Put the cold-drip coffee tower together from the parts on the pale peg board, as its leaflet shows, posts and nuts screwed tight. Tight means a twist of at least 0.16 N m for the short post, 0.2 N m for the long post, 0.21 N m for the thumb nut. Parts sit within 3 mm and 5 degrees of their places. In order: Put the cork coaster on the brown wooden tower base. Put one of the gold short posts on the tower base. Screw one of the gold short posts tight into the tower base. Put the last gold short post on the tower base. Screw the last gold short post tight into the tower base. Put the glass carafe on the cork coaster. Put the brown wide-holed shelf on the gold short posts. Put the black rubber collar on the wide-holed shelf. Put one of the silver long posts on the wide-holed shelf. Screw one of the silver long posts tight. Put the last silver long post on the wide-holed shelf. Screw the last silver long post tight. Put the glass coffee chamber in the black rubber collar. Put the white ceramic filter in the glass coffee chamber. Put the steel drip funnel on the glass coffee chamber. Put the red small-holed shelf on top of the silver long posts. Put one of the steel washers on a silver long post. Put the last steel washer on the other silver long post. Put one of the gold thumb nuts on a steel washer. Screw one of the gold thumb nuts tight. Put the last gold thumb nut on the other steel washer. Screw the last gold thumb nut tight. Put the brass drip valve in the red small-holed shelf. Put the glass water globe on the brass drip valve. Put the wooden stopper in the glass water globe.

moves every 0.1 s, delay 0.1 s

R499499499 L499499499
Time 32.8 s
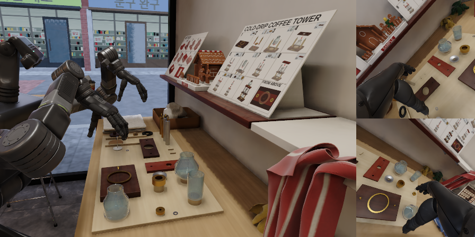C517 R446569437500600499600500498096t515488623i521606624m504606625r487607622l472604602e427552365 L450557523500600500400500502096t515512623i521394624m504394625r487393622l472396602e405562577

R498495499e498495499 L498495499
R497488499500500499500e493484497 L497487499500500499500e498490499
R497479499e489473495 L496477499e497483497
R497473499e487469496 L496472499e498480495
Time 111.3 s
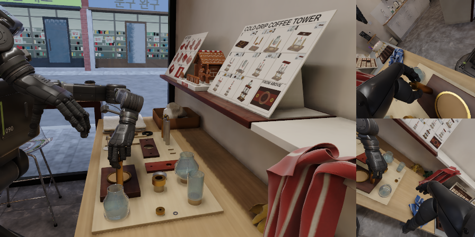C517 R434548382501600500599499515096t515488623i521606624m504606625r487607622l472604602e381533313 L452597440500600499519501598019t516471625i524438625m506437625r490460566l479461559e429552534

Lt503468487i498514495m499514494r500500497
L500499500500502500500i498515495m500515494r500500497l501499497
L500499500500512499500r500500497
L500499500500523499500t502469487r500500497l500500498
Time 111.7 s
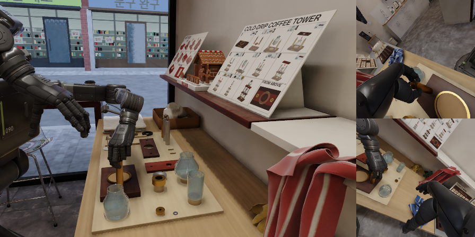C517 R433548383501600500599499515096t515488623i521606624m504606625r487607622l472604602e381533313 L452597440500600499522501597016t517469624i524439625m506438625r491460562l479460555e430553533

L500499500501528500500m499515493r500500497l500500498
L500499500501529500500
L499499500500530500500t495470487i497515494m500513494r500499497l500499498
L499499501500530500500e508497472
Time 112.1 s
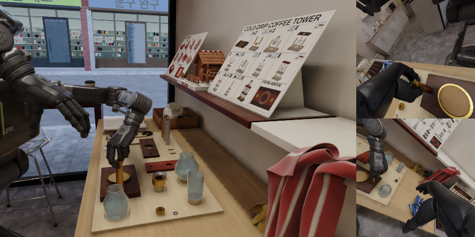C517 R434548382501600500599499515096t515488623i521606624m504606625r487607622l472604602e381533313 L453597440500600499559500581014t523468624i524438625m505440625r491460559l479460553e433555522

L498499501500530500500t491471487i497516493
L498499501501528500500t489471487r499499499l500499499
L498499501501518500500
Lt485471487m500510495r499499499
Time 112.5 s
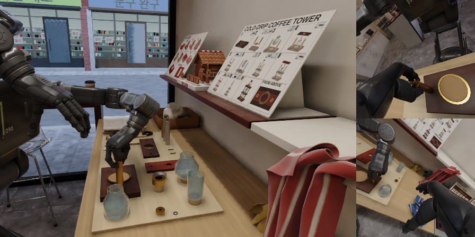C517 R434548382501600500599499515096t515488623i521606624m504606625r487607622l472604602e381533313 L453597439500600499586501551013t527467624i524438625m505441624r490459557l479459551e435554513

L498498502
Lt484471487r500498499
Lt490477491i499512496m501508496r500499499
Lt495493498i500504499m501503499r500501500
Lt500501500i500499500m500499500
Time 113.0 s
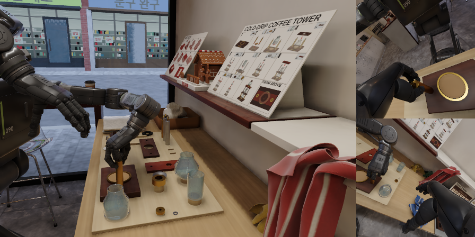C517 R434548382501600500599499515096t515488623i521606624m504606625r487607622l472604602e381533313 L453597439500600499587500549013t526468624i524438625m504441624r490458556l478459551e435554513

L498499501500501500500t500501500i499498500
L499499501t500501500i499498500m500498500
Lt500502500i500497500m500498500
Lt498506500i500494500m500493500r500500502l500501501
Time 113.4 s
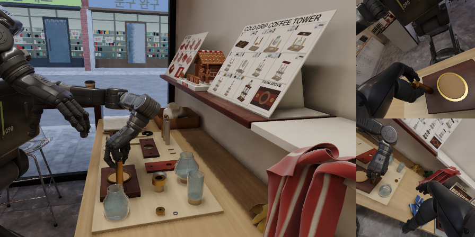C517 R433548383501600500599499515096t515488623i521606624m504606625r487607622l472604602e381533313 L453597440500600499587501549018t527470624i523435625m504438625r490459556l478459551e435554512

Lt493507500i500496500m501493500r500500504l501502503
Lt491504500r500501503l500502505
Lt492501500r500501506
L499497501m501499500l500500502
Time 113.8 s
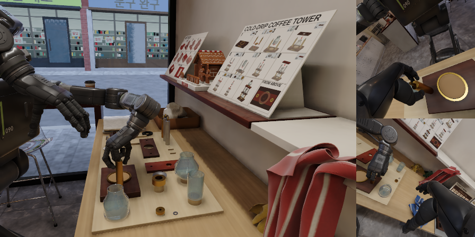C517 R434548382501600500599499515096t515488623i521606624m504606625r487607622l472604602e381533313 L453597440500600499587501549030t518476624i523431625m505431625r490460561l478461556e435554512

L499489500r500500504l501500502
L499479500t499500500r500500502
L499473500r500500502l500500502
L499472501l500500502e501484499
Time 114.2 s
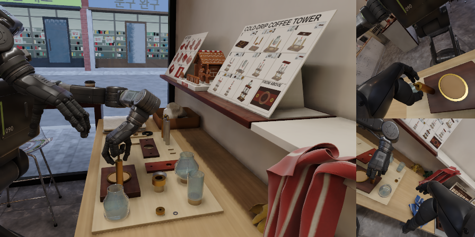C517 R434548382501600500599499515096t515488623i521606624m504606625r487607622l472604602e381533313 L453590439500600499587500549030t516476624i523431625m506431625r490460565l479461558e436550512

L499475502t499500500e501484499
L499480502
L499488501
L499494501
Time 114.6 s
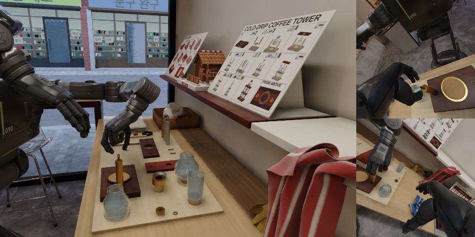C517 R434548383501600500599499515096t515488623i521606624m504606625r487607622l472604602e381533313 L453582439500600499587500549030t515476624i523431625m506431625r490460566l478461559e436545512

hold
hold
L499486506500498500500
L500475513500494500500t500504500i500496500m500496500
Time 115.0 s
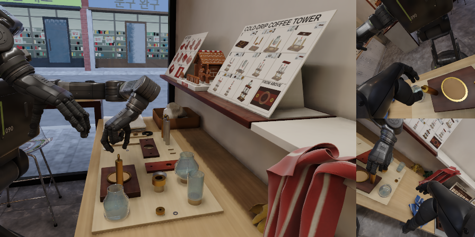C517 R434548382501600500599499515096t515488623i521606624m504606625r487607622l472604602e381533313 L453580440500600500587501550030t515476624i523431625m506431625r490460566l478461559e436545512

L499479532500484500500t500505500i500494500m500494500
L497491551500474500500e482499565
L497499564500468500500e472502577
L497501565500466500500e464503573
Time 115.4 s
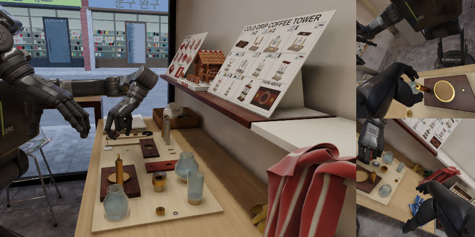C517 R434548383501600500599499515096t515488623i521606624m504606625r487607622l472604602e381533313 L452575459500600500566500575040t515480624i523425625m506425625r490460566l478461559e429543536

L497503564500466500500e456504569
L497503564500466500500e451503562
L497502565500466501500e446502555
L499501566500466500500e443500548
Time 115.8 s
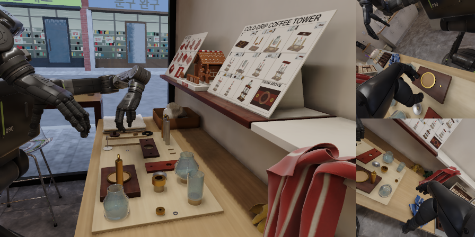C517 R434548383501600500599499515096t515488623i521606624m504606625r487607622l472604602e381533313 L452576486500600500521500598040t515481624i523425625m506425625r490460566l478461559e408544563

L500501564500467500500e444499539
L502503563500466500500e446500531
L507502561500466500500e450498524
L510502561500467500500
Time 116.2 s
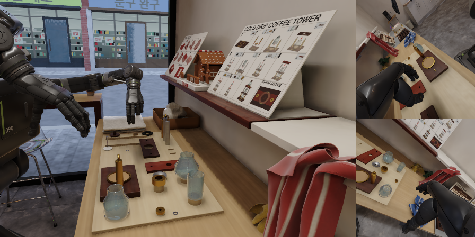C517 R433548383501600500599499515096t515488623i521606624m504606625r487607622l472604602e381533313 L453577513500600499471501596040t515481624i523425625m506425625r490460566l478461559e385544577

L515502561500466500500
L518503560501466500500
L521504560501466500500
L522504560501466500500
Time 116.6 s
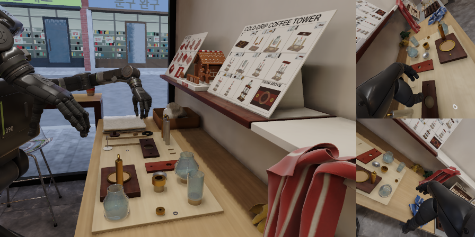C517 R433548383501600500599499515096t515488623i521606624m504606625r487607622l472604602e381533313 L460579539500600499428501570040t515481624i523425625m506425625r490460566l478461559e373544581

L523503559501466500500
L523502557501467499500
L523501555501467499500
L524500555501466500500
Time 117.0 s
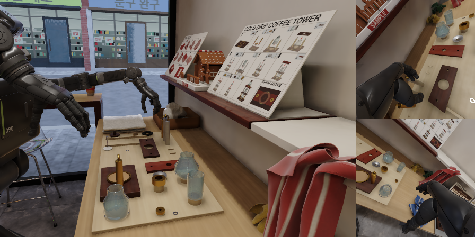C517 R433548383501600500599499515096t515488623i521606624m504606625r487607622l472604602e381533313 L470580565500600500404501526040t515481624i523425625m506425625r490460566l478461559e372544581

L525500555501466500500e516496497
L526502555501467500500e520498494
L523505549501471499500e522500494
L519511539501476500500
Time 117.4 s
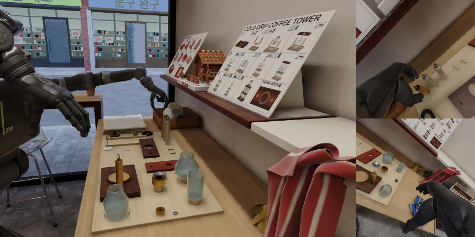C517 R433548383501600500599499515096t515488623i521606624m504606625r487607622l472604602e381533313 L480582588500600499402500480040t515481624i523425625m506425625r490460566l478461559e379544579

L512515522501486500500
L506518506501495500500
L502513499
L500505498
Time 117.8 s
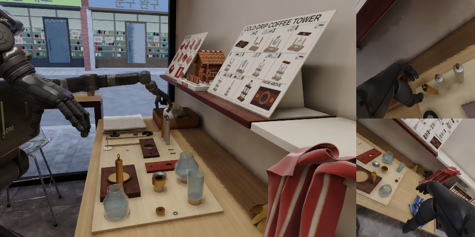C517 R434548383501600500599499515096t515488623i521606624m504606625r487607622l472604602e381533313 L483588594500600500406500467040t515481624i523425625m506425625r490460566l478461559e383545578

L500500498
hold
hold
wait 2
L500498497
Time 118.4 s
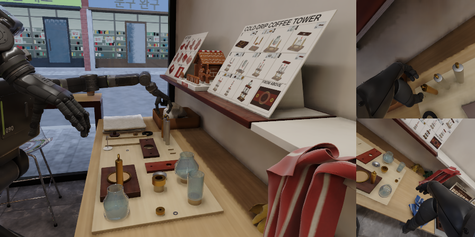C517 R433548383501600500599499515096t515488623i521606624m504606625r487607622l472604602e381533313 L484589594500600500405500467040t515481624i523425625m506425625r490460566l478461559e383545578

hold
L500498498
hold
hold
L500508499
